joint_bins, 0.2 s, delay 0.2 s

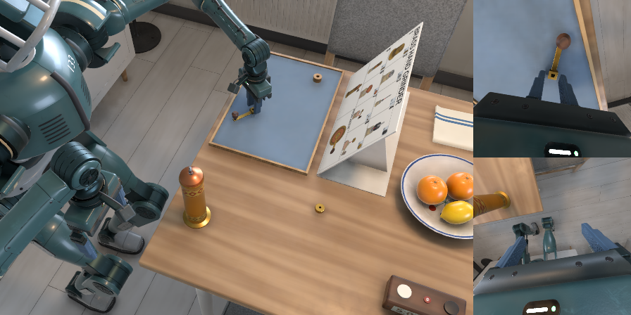R joints 107 60 -78 123 -68 107 -112, 340 -230 1020, 0 0 -100, 0 -100 0, 110. L joints 92 66 -108 96 89 -73 -100, 454 376 785, 0 0 -100, -76 64 -1, 28. Torso joints 305. Base. Camera 727 -552 1843, -20 56 -81, 94 33 0

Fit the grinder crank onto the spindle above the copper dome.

128 128 128 128 128 128 128 255 127 127 128 127 128 129 128 64 128 128 128 128
